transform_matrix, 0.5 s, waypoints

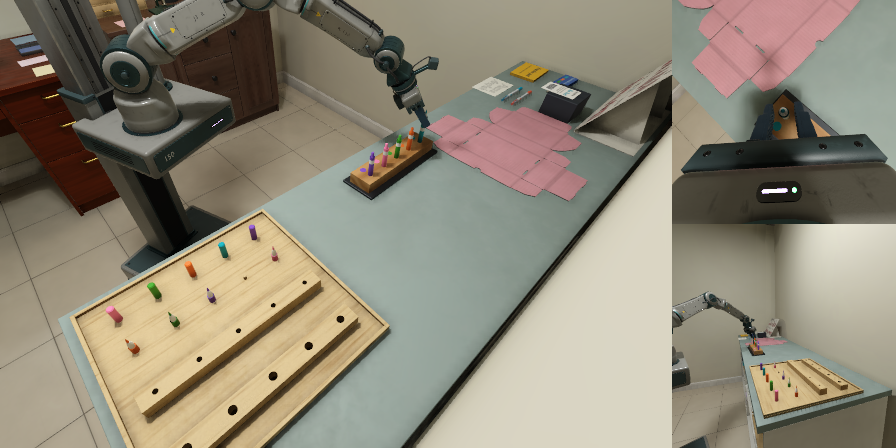R 756 377 116, 50 27 -82, 47 -88 0, 28. Camera 942 -566 657, -30 61 -73, 89 46 2
matrix: 0.723 0.474 0.503 0.756 0.387 -0.881 0.273 0.377 0.572 -0.003 -0.820 0.116; gripper: 0.028

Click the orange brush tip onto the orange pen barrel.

matrix: 0.722 0.474 0.504 0.755 0.386 -0.881 0.275 0.376 0.574 -0.004 -0.819 0.160
